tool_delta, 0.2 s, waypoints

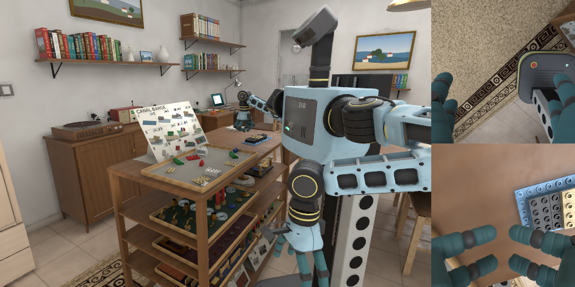R 165 341 1417, 0 100 1, 83 -1 56, 11, tips 19 -14 109, 19 13 109, -19 13 109, -19 -13 109. L 175 421 436, 0 100 0, -20 0 98, 112, tips 19 66 131, 19 -66 131, -19 -66 131, -19 66 131. Base. Camera 421, 0 27 96, 100 2 0

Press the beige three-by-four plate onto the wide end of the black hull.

R476438498501499520508t500495500i500505500m500505500r500495500 L500500500500500500500 B500500500
